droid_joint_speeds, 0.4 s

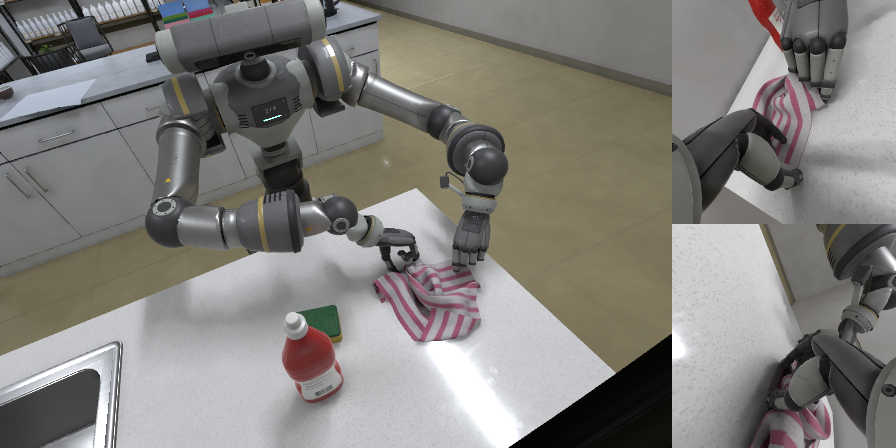R joints 99 18 -94 92 71 -38 -21, 626 125 923, 41 8 -91, -6 100 6, 22, tips 11 16 105, 13 64 105, 5 37 62, -9 34 55, -18 32 50. L joints 67 48 -41 90 78 -68 -24, 670 233 922, 2 -1 -100, -64 76 -2, 25, tips 12 -14 104, 13 -66 105, 5 -37 63, -8 -34 56, -18 -33 50. Torso joints 199. Camera 1022 -116 1502, -70 19 -68, 39 91 -15

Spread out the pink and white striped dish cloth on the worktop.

[0.05, 0.00, -0.04, 0.02, 0.02, 0.02, 0.03, 0.80, -0.006, 0.021, -0.005, 0.000, -0.011, 0.000, 0.000, 0.000, 0.000, 0.000, 0.000, 0.000, -0.001, 0.003, -0.002, 0.01, 0.01, 0.00, 0.03, 0.00, -0.02, 0.03, 0.77, -0.003, -0.015, -0.001, 0.000, 0.013, 0.000, 0.000, 0.000, 0.000, 0.000, 0.000, 0.000, 0.000, 0.000, 0.000, 0.002]
